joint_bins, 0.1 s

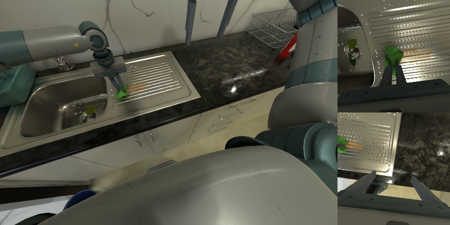R joints 106 53 -72 108 -70 115 -118, 515 -313 246, 0 0 -100, 0 -100 0, 128. L joints 97 25 -98 100 -85 83 -105, 594 71 16, 0 0 -100, 1 -100 0, 12. Torso joints 631. Camera 120 -25 461, 49 -18 -85, -34 -94 0

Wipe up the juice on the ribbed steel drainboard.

128 128 128 128 128 128 128 255 128 128 128 126 128 128 126 12 128
